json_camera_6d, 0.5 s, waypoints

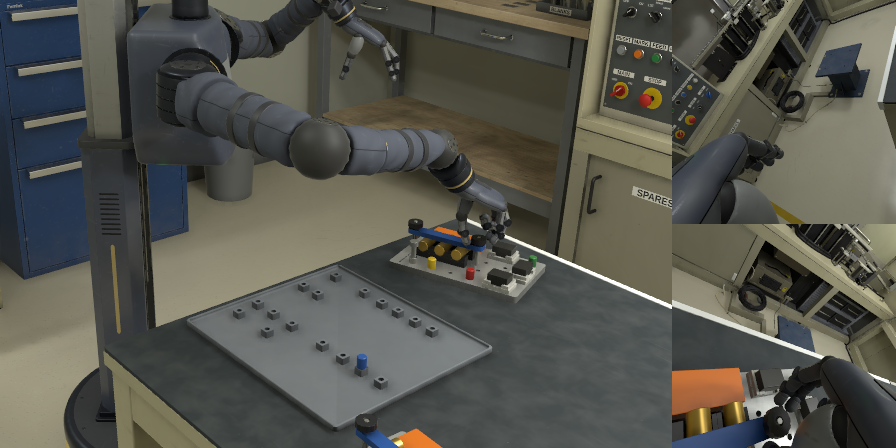R 276 26 1758, -1 91 41, 96 -11 27, 36, tips 15 21 124, 23 72 125, 7 73 125, -10 40 66, -22 39 59. L 76 -346 2133, -3 91 40, -100 -2 -3, 96, tips 15 12 123, 21 -106 124, 4 -106 125, -12 -107 122, -28 -104 102. Base. Camera 802, 3 -91 -41
{"right": {"position": [0.276, 0.026, 1.758], "rotation": [-0.288, -0.397, 0.871, 0.957, -0.109, 0.267], "gripper": 0.036, "thumb": [0.015, 0.021, 0.124], "index": [0.023, 0.072, 0.125], "middle": [0.007, 0.073, 0.125], "ring": [-0.010, 0.040, 0.066], "little": [-0.022, 0.039, 0.059]}, "left": {"position": [0.076, -0.346, 2.133], "rotation": [0.023, 0.406, -0.914, -0.999, -0.020, -0.034], "gripper": 0.096, "thumb": [0.015, 0.012, 0.123], "index": [0.021, -0.106, 0.124], "middle": [0.004, -0.106, 0.125], "ring": [-0.012, -0.107, 0.122], "little": [-0.028, -0.104, 0.102]}, "base": [0.000, 0.000, 0.000]}

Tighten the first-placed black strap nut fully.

{"right": {"position": [0.277, 0.025, 1.761], "rotation": [-0.288, -0.391, 0.874, 0.958, -0.107, 0.268], "gripper": 0.025, "thumb": [0.015, 0.023, 0.124], "index": [0.024, 0.065, 0.125], "middle": [0.007, 0.063, 0.125], "ring": [-0.010, 0.040, 0.066], "little": [-0.021, 0.039, 0.059]}, "left": {"position": [0.076, -0.346, 2.133], "rotation": [0.023, 0.406, -0.914, -0.999, -0.020, -0.034], "gripper": 0.096, "thumb": [0.015, 0.012, 0.123], "index": [0.021, -0.106, 0.124], "middle": [0.004, -0.106, 0.125], "ring": [-0.012, -0.107, 0.122], "little": [-0.028, -0.104, 0.102]}, "base": [0.000, 0.000, 0.000]}
